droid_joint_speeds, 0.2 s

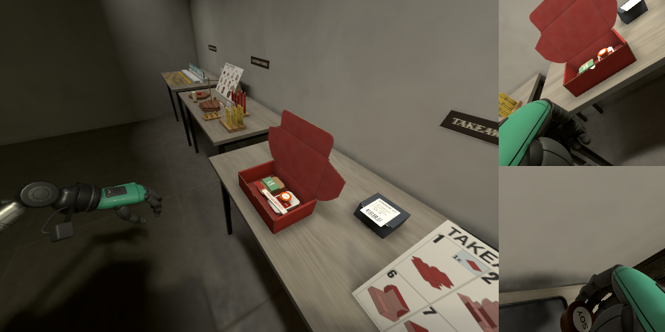R joints 76 99 -116 55 67 -46 89, 119 -879 871, -8 -8 -99, -33 -94 10, 38, tips 15 19 124, 21 72 125, 4 71 126, -12 65 121, -28 67 109. L joints 7 64 -7 114 90 -57 -37, 438 245 943, 10 -14 -99, -56 81 -17, 21, tips 15 -29 124, 21 -65 125, 4 -65 125, -13 -65 121, -27 -67 109. Torso joints 301. Base. Head -5 35. Camera 118 -8 1368, 77 -7 -63, -9 -100 1

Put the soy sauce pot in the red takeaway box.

[0.02, 0.18, 0.25, 0.34, -0.29, -0.21, 0.09, 0.76, 0.000, 0.000, 0.000, 0.000, 0.000, 0.000, 0.000, 0.000, 0.000, 0.000, 0.000, 0.000, 0.000, 0.000, 0.000, -0.01, 0.00, 0.01, 0.00, 0.01, 0.00, 0.00, 0.78, 0.000, 0.000, 0.000, 0.000, 0.000, 0.000, 0.000, 0.000, 0.000, 0.000, 0.000, 0.000, 0.000, 0.000, 0.000, 0.000, 0.000, 0.000, 0.00, 0.00, 0.00]
